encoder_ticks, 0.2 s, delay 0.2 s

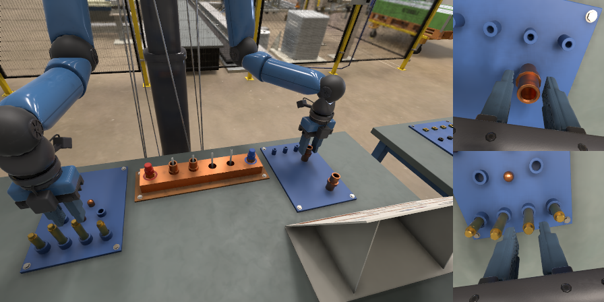R joints 4 22 74 0 -96 -4, 570 -247 104, 0 0 -100, -1 100 0, 28. L joints 33 7 86 0 -93 -33, 413 434 50, 0 0 -100, -1 100 0, 38. Torso joints 845. Base. Camera 912 -15 539, -72 22 -65, 25 97 5
2090,2300,2891,2050,951,1998,28,2426,2123,3028,2047,995,1678,38,845,0,0,2048

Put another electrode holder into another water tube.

2090,2300,2891,2050,952,1998,28,2425,2124,3027,2047,995,1679,13,845,0,0,2048
